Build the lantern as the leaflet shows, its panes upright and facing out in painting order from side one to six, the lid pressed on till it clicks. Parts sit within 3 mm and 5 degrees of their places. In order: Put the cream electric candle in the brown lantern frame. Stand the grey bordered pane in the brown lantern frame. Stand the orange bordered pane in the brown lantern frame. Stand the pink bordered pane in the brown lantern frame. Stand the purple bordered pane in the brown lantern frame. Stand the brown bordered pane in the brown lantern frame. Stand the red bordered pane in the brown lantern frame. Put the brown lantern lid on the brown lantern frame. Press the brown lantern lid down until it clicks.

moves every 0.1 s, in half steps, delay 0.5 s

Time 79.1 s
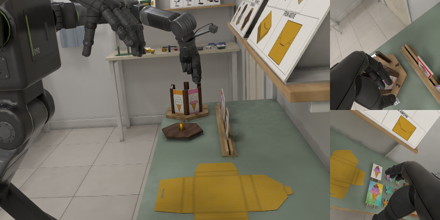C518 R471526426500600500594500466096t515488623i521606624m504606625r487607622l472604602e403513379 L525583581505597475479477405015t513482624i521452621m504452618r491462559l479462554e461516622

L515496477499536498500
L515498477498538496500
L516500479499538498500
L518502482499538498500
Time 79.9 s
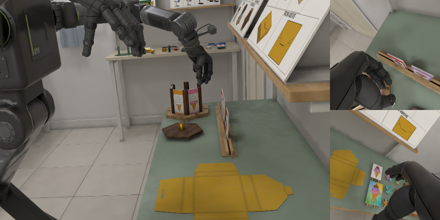C518 R471526426500600500594500466096t515488623i521606624m504606625r487607622l472604602e403513379 L530583572494596474436476427015t513482624i521452621m504452618r491462559l479462554e461516621

L519506484499538498500
L518506482497536499500
L520506481499536498500
L521508483500536500500
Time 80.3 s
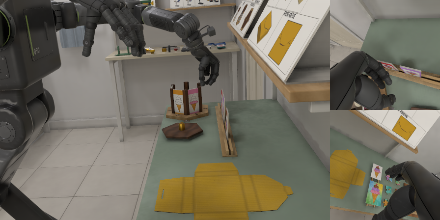C518 R471526426500600500594500466096t515488623i521606624m504606625r487607622l472604602e403513379 L534584569487596476420476445015t513482624i521452621m504452618r491462559l479462554e463516619

L522508485500538500500
L520506486500538500500
L520504486499538498500
L519504484499536498500
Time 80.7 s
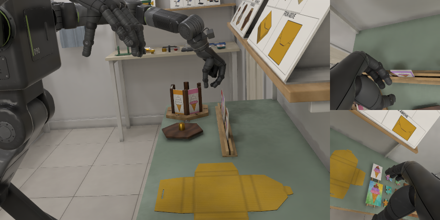C518 R471526426500600500594500466096t515488623i521606624m504606625r487607622l472604602e403513379 L538586565482596480409476466015t513482624i521452621m504452618r491462559l479462554e464518617

L519506484500534500500
L514504487500528500500
L509502491500520500500
L503500496499510498500
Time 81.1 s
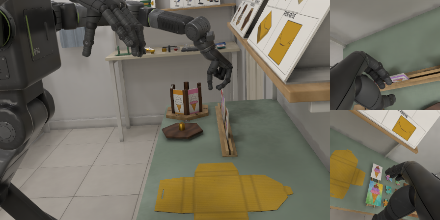C518 R471526426500600500594500466096t515488623i521606624m504606625r487607622l472604602e403513379 L542588563477596485404476489015t513482624i521452621m504452618r491462559l479462554e466520613

hold
L498498501
hold
hold
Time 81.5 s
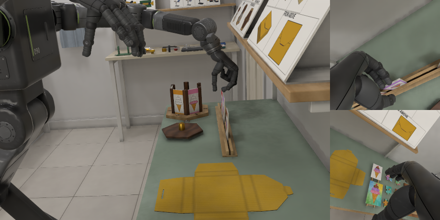C518 R471526426500600500594500466096t515488623i521606624m504606625r487607622l472604602e403513379 L545589560475596490404475509015t513482624i521452621m504452618r491462559l479462554e469522609

Li499503498m501502499
hold
Lm501502500
Li500501500
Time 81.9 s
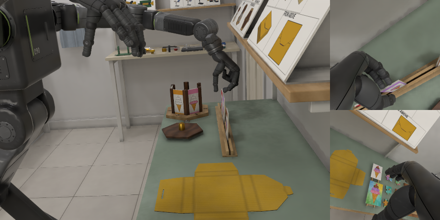C518 R471526426500600500594500466096t515488623i521606624m504606625r487607622l472604602e403513379 L545589559475596490404476512015t513482624i521452621m504452618r491462559l479462554e469522609

hold
hold
hold
hold
hold
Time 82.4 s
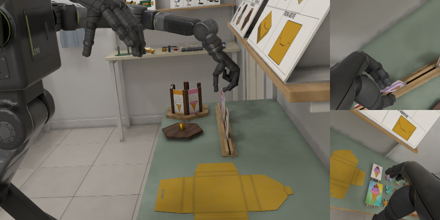C518 R471526426500600500594500466096t515488623i521606624m504606625r487607622l472604602e403513379 L545589559475596490404476512013t513482624i520455620m505454618r491462559l479462554e469522609

hold
hold
L497498504e504492498
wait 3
L504502500
L511506499
L513514500
L512520501
